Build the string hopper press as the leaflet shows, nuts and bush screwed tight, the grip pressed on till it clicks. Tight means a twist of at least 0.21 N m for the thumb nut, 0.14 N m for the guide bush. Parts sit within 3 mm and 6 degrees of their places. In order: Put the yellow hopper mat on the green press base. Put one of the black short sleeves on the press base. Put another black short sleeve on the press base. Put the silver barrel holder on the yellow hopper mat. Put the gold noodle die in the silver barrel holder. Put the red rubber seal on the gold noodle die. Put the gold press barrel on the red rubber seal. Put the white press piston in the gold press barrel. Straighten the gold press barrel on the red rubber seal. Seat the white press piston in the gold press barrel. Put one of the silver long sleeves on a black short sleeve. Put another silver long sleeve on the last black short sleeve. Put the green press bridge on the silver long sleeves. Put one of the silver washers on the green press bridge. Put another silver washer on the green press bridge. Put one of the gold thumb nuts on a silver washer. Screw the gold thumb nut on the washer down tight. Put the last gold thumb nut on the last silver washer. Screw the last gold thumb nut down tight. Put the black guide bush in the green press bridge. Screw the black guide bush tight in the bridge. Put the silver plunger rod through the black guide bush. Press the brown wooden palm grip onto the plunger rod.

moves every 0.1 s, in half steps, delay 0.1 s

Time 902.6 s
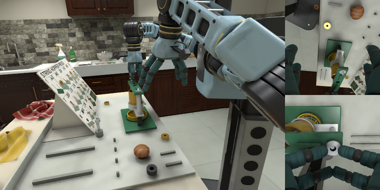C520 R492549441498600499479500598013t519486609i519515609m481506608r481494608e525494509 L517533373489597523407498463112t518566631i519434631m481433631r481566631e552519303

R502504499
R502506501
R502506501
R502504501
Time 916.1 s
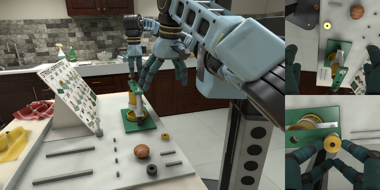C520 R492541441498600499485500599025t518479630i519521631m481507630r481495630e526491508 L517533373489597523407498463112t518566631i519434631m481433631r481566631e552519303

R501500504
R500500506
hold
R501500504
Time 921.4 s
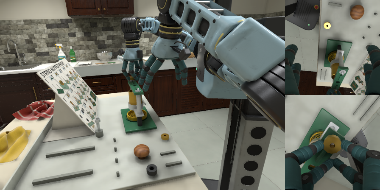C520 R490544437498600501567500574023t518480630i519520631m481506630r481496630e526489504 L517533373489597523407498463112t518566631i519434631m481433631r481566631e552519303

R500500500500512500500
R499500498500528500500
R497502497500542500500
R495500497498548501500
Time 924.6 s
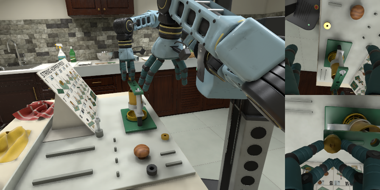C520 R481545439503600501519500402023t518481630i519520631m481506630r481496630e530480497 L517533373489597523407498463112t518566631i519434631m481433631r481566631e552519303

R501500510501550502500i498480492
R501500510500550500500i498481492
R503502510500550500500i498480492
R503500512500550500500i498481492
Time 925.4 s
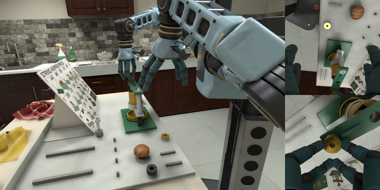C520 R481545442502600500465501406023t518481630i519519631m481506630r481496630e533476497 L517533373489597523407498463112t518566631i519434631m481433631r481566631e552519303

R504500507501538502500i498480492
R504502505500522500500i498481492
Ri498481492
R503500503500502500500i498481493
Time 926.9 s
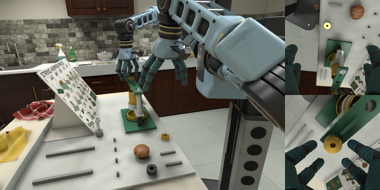C520 R481545443502600499446501416051t518467631i519534631m481528632r481472632e534475497 L517533373489597523407498463112t518566631i519434631m481433631r481566631e552519303

Rm500504499
R502500501500496500500m500502500
R501498498500480500500
R499494496500460500500
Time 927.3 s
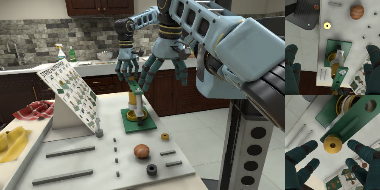C520 R481545443502600500449501414048t518468631i519532631m481532631r481468631e534475497 L517533373489597523407498463112t518566631i519434631m481433631r481566631e552519303

R498492492500436500500
R497492490500416500500
R500496485498404501500
R502496485498400501500
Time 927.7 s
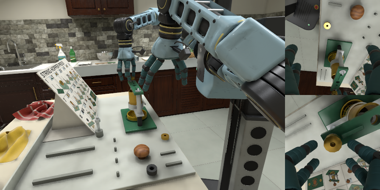C520 R481544440503600501490501400048t518468631i519532631m481532631r481468631e532478497 L517533373489597523407498463112t518566631i519434631m481433631r481566631e552519303

R504498484500400500500
R506498486500400500500
R509500487500400500500
R511500487500400500500
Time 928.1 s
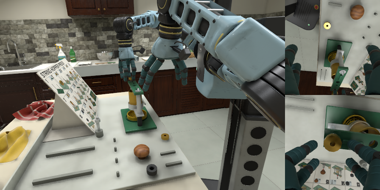C520 R481544438502600502541501409048t518468631i519532631m481532631r481468631e530481498 L517533373489597523407498463112t518566631i519434631m481433631r481566631e552519303

R513500488500400500500
R516500491500400500500
R517500493500400500500
R517500495498400501500
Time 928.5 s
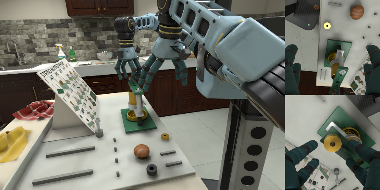C520 R484544435501600503588501453048t518468631i519532631m481532631r481468631e527485499 L517533373489597523407498463112t518566631i519434631m481433631r481566631e552519303

R518500497498400501500e494512510
R518500499500400500500
R519498501500400500500
R518498503500400500500
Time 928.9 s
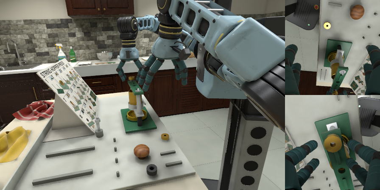C520 R486544435499600502600501503048t518468631i519532631m481532631r481468631e527486500 L517533373489597523407498463112t518566631i519434631m481433631r481566631e552519303

R519498507500400500500
R517498510500400500500
R516500512500400500500
R514498513500400500500
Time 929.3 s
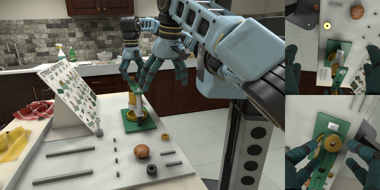C520 R489544436498600502582501558048t518468631i519532631m481532631r481468631e526489503 L517533373489597523407498463112t518566631i519434631m481433631r481566631e552519303

R513500515500400500500
R511498516500400500500
R509500518500400500500e499514517
R507498519500400500500
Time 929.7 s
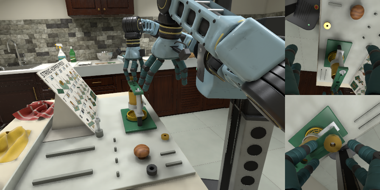C520 R491544438497600500536500593048t518468631i519532631m481532631r481468631e525492506 L517533373489597523407498463112t518566631i519434631m481433631r481566631e552519303

R505498517500400500500
R503500518500400500500
R499500517500400500500
R495500518500400500500
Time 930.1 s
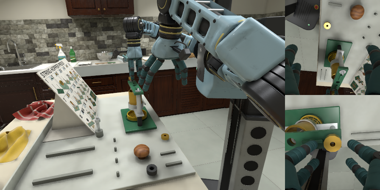C520 R492544441498600499478501598048t518468631i519532631m481532631r481468631e525495509 L517533373489597523407498463112t518566631i519434631m481433631r481566631e552519303

R494498516502400499500
R492498515500400500500
R491498513500400500500
R490500509500398500500
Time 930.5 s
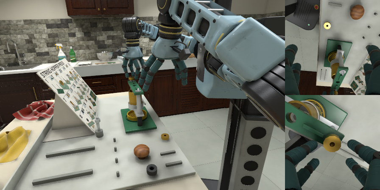C520 R490543444499600498427500569048t518468631i519532631m481532631r481468631e524498511 L517533373489597523407498463112t518566631i519434631m481433631r481566631e552519303

R488500508500398500500e497510497
R487500506500400500500
R487502504500400500500
R487504504500402500500
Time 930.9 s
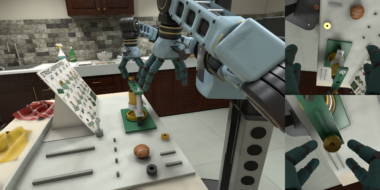C520 R486544445500600498400501509048t518468631i519532631m481532631r481468631e523501511 L517533373489597523407498463112t518566631i519434631m481433631r481566631e552519303

R488504501500410500500
R490504501500424500500
R494504500500442500500
R498504501501460502500
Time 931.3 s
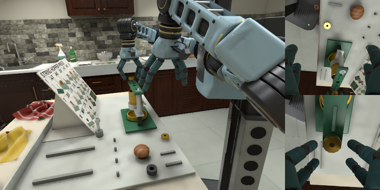C520 R484544445502600498406501466048t518468631i519532631m481532631r481468631e522503510 L517533373489597523407498463112t518566631i519434631m481433631r481566631e552519303

hold
R502500501
R502498501500498500500
hold
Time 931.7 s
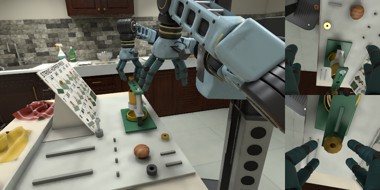C520 R484545445501600499411500454048t518468631i519532631m481532631r481468631e522504509 L517533373489597523407498463112t518566631i519434631m481433631r481566631e552519303

hold
R502498501t500502500i500498500m500497500r500502500
R502496501t500505500i500495500m500495500r500505500
Rm500495500
Rt500504500i500495500m500495500r500505500
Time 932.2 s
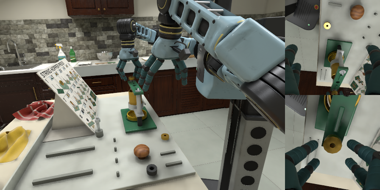C520 R484545445502600499411501454045t518470631i519531631m481530631r481469631e522504509 L517533373489597523407498463112t518566631i519434631m481433631r481566631e552519303

Rt500504500i500495500m500495500r500504500
Rt500504500i500495500m500494500r500504500
Rt500504500i500495500m500494500r500504500
Rt500504500i500495500m500494500r500504500
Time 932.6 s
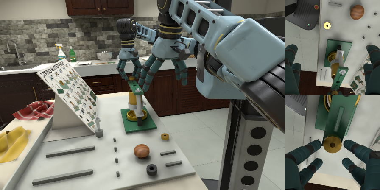C520 R483544445502600499411501454032t518476631i519524631m481523631r481475631e522504509 L517533373489597523407498463112t518566631i519434631m481433631r481566631e552519303

Rt500504500i500495500m500494500r500504500
Rt500504500i500498500m500494500r500504500
Rt500499501i500500499m500494500r500504501
Rt500498500m500494499r500499500
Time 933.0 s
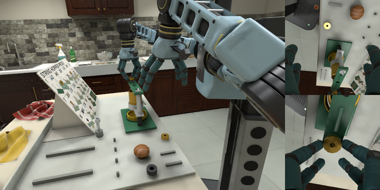C520 R484544445501600499411501454027t518479631i519522631m481518631r481479631e522504509 L517533373489597523407498463112t518566631i519434631m481433631r481566631e552519303

Rm500494500
Rm500495500
Ri500501500m500495500r500499500
Rm500495500
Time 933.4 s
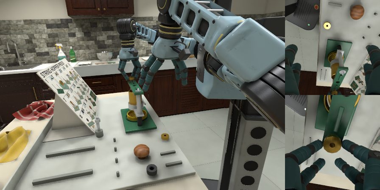C520 R483544445502600499411501454030t518477631i519523631m481511631r481478631e522504509 L517533373489597523407498463112t518566631i519434631m481433631r481566631e552519303

Rm500495500
Rt500503499i500497499m500497498r500504499
Rt500508498i500489497m500491495r500512497
Rt500504500i500496500m500498500r500504500
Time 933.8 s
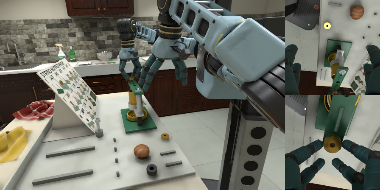C520 R484544445501600499411501454030t518477631i519523631m481506631r481479631e522504509 L517533373489597523407498463112t518566631i519434631m481433631r481566631e552519303

R503500503498508501500t500498501i500502501r500503501
R505498505498524501500r500501502
R507498504500538500500r500503501
R509498504500546500500r500504500
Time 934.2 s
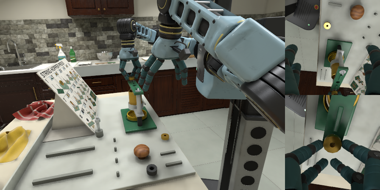C520 R484544445501600498409500458029t518477631i519523631m481504630r481484631e522504510 L517533373489597523407498463112t518566631i519434631m481433631r481566631e552519303

R511498503500550500500r500505500
R511498503500550500500r500505500
R511500503500550500500r500505500
R511500501500550500500r500505500
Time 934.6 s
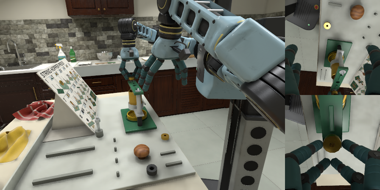C520 R485544446501600498401500489030t518477631i519523631m481504631r481489631e523503511 L517533373489597523407498463112t518566631i519434631m481433631r481566631e552519303

R511500501500550500500r500506500e503488503
R511500501500550500500t500505499i500493499m500493497r500507497
R511498501500548500500t500505500i500495500m500499500r500504499
R510498499500548500500t500505500i500495500r500504499
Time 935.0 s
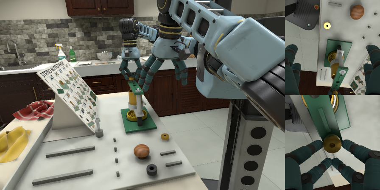C520 R487544445500600498401501515029t518478631i519522631m481505631r481492632e523501511 L516533373489597523407498463112t518566631i519434631m481433631r481566631e552519303

R510498499500550500500t500503499i500495498m500494497r500507497
R510498499500550500500t501507497i500487495m500486493r500514493
R510498497500550500500t501512495i500480492m500480489r500521489
R510498497500550500500m500480489r500521489
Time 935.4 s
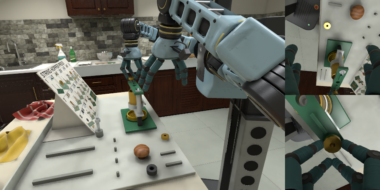C520 R488544445500600498409501542025t518480631i519520631m481505631r481493632e524500511 L517533373489597523407498463112t518566631i519434631m481433631r481566631e552519303

R509498495500550500500t500513496m500480489
R509498495499550502500
R507498496499548502500
R507498496498548501500t500512496i500481493
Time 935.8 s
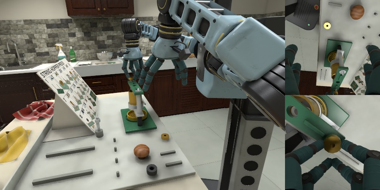C520 R490544444499600498428500570023t519481631i519520631m481504631r481494631e524499511 L517533373489597523407498463112t518566631i519434631m481433631r481566631e552519303

R507498496500548500500
R507498496500550500500e505486495
R505498496500550500500
R505498495500550500500
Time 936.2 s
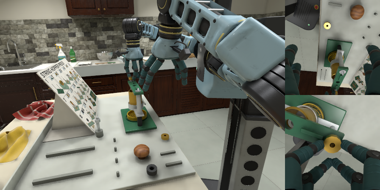C520 R491545443498600499451500587023t519481631i519520631m481504631r481494631e525497510 L517533373489597523407498463112t518566631i519434631m481433631r481566631e552519303

R505498495500550500500
R505498495500550500500
R504498493501550502500
R504498493501550502500
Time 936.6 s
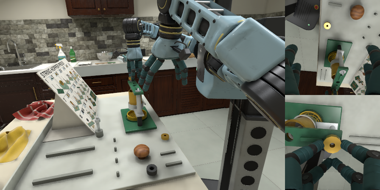C520 R491544442498600499475500597023t519480631i519520631m481504631r481494631e525496509 L517533373489597523407498463112t518566631i519434631m481433631r481566631e552519303

R504498493498550501500
R503498495498548501500
R502498493500548500500
R500498494500550500500
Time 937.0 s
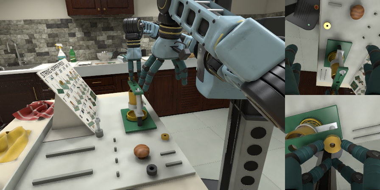C520 R492544440498600500504500600023t519481631i519520631m481504631r481494631e525495508 L517533373489597523407498463112t518566631i519434631m481433631r481566631e552519303

R500498494500550500500
R500498494501550502500
R500498494501550502500
R498498494500550500500
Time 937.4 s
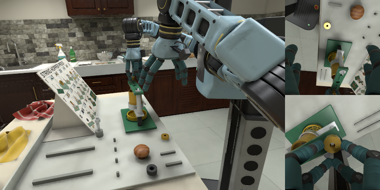C520 R491544438498600501532500595023t519481631i519520631m481504631r481494631e525493507 L517533373489597523407498463112t518566631i519434631m481433631r481566631e552519303

R498498494500550500500
R497498497500548500500e504486491
R497498497501548502500
R497498497501548502500
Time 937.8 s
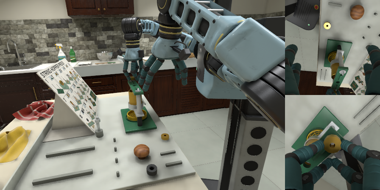C520 R491545437498600501558500581023t519481631i519520631m481504631r481494631e525492505 L517533373489597523407498463112t518566631i519434631m481433631r481566631e552519303

R497498497500542500500
R498498501498526501500
R501498502
hold
